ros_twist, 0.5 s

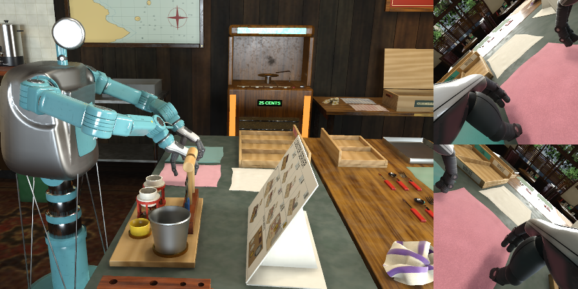R 546 -102 46, 1 7 -100, 100 5 1, 46, tips 15 17 124, 21 78 126, 4 77 125. L 551 98 42, 1 -7 -100, -100 8 -2, 46, tips 15 -16 124, 21 -77 125, 4 -77 125. Base. Camera 747 -1573 601, -5 96 -28, 100 5 1

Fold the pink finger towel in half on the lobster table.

right_twist: {linear: {x: 0.001, y: 0.002, z: -0.031}, angular: {x: 0.00, y: -0.01, z: -0.04}}
right_gripper: {position: 0.045}
right_thumb: {thumb_x: 0.000, thumb_y: 0.000, thumb_z: 0.000}
right_index: {index_x: 0.000, index_y: 0.000, index_z: 0.000}
right_middle: {middle_x: 0.000, middle_y: 0.000, middle_z: 0.000}
left_twist: {linear: {x: 0.000, y: -0.001, z: -0.022}, angular: {x: 0.00, y: 0.00, z: 0.00}}
left_gripper: {position: 0.046}
left_thumb: {thumb_x: 0.000, thumb_y: 0.000, thumb_z: 0.000}
left_index: {index_x: 0.000, index_y: 0.000, index_z: 0.000}
left_middle: {middle_x: 0.000, middle_y: 0.000, middle_z: 0.000}
cmd_vel: {linear: {x: 0.000, y: 0.000}, angular: {z: 0.000}}
